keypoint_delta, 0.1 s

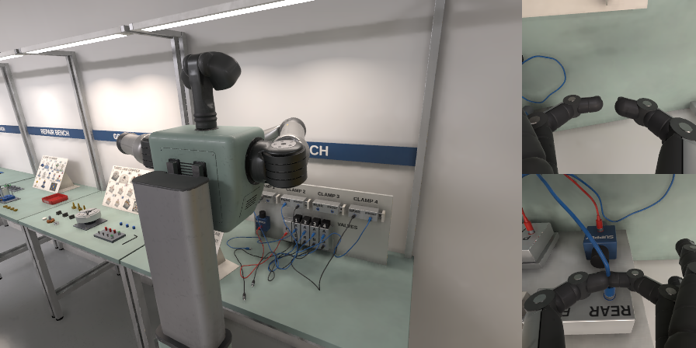R -63 562 1299, 12 97 22, -90 1 44, 0, tips 0 -8 128, 23 78 145, 0 4 130, -23 78 145. L -341 591 1381, 5 100 5, -67 0 75, 11, tips 0 15 129, 23 -103 129, 0 -14 130, -23 -103 129. Base. Camera 793, -2 31 95, 100 5 0

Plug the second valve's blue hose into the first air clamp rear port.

R506497511500499501500499501t500512493i500500500m500482487r500500500 L501501502496501504502500497t500500500i500500500m500500500r500500500 B500500500
